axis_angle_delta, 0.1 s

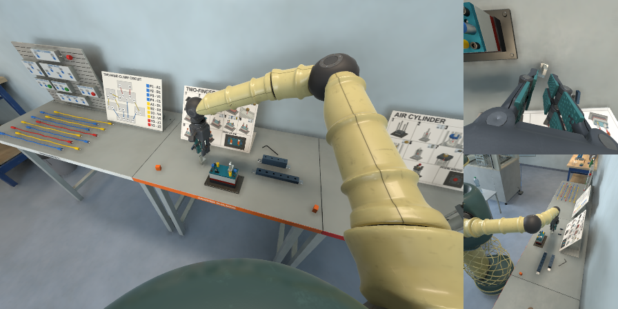R 788 64 87, -1 0 -100, 69 73 -1, 22. Base. Head -6 45. Camera 131 -9 705, 70 -7 -71, -11 -99 0

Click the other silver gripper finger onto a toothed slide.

position: -0.2 0.2 -1.8; rotation: -0.82 -0.44 0.36 0.1
base: 0.0 0.0 0.0
